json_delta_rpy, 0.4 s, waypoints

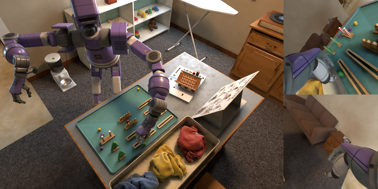R 458 -367 1001, 0 0 -100, 90 -43 0, 34, tips 15 22 125, 24 71 126, 6 71 125, -10 40 66. L 677 335 898, 22 12 -97, -55 84 -2, 27, tips 15 -26 124, 24 -68 125, 6 -68 125, -10 -40 66. Base. Camera 1143 317 1816, -65 1 -76, 1 100 -1

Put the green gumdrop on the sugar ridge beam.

{"right": {"position": {"x": -0.4, "y": 0.2, "z": 0.0}, "rotation": {"roll": 0.1, "pitch": 0.0, "yaw": 0.0}, "thumb": {"thumb_x": 0.1, "thumb_y": 0.0, "thumb_z": 0.0}, "index": {"index_x": 0.0, "index_y": 0.1, "index_z": 0.0}, "middle": {"middle_x": 0.0, "middle_y": -0.1, "middle_z": 0.0}, "ring": {"ring_x": 0.0, "ring_y": 0.0, "ring_z": -0.7}}, "left": {"position": {"x": 5.2, "y": -2.3, "z": -31.8}, "rotation": {"roll": 0.1, "pitch": -0.4, "yaw": 1.8}, "thumb": {"thumb_x": 0.1, "thumb_y": 0.1, "thumb_z": 0.0}, "index": {"index_x": 0.0, "index_y": 0.5, "index_z": 0.0}, "middle": {"middle_x": 0.0, "middle_y": 0.8, "middle_z": -0.1}, "ring": {"ring_x": 0.0, "ring_y": 0.0, "ring_z": 0.1}}, "base": {"forward": -0.1, "left": 0.1, "turn_left": 0.0}}
